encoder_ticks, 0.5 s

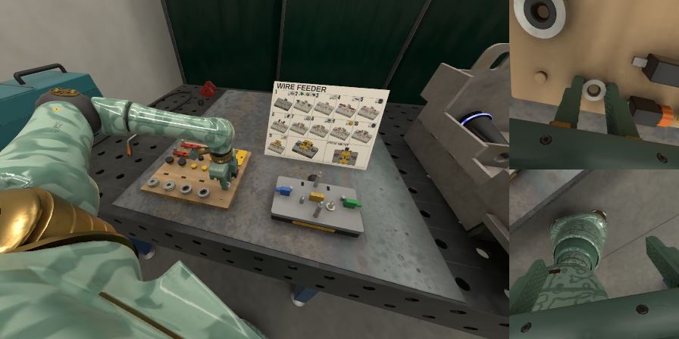R joints 136 50 -88 123 -97 127 -148, 335 -195 333, 0 0 -100, 0 -100 0, 110. L joints 106 71 -115 116 109 -86 2, 417 356 35, 1 1 -100, 93 36 1, 25. Torso joints 300. Base. Head 35 44. Camera 149 47 489, 59 41 -70, 57 -82 0
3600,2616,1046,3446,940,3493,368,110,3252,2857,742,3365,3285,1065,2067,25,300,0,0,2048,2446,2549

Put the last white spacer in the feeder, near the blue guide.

3599,2617,1045,3446,939,3492,367,110,3306,2848,727,3378,3328,1032,2092,16,300,0,0,2048,2446,2549
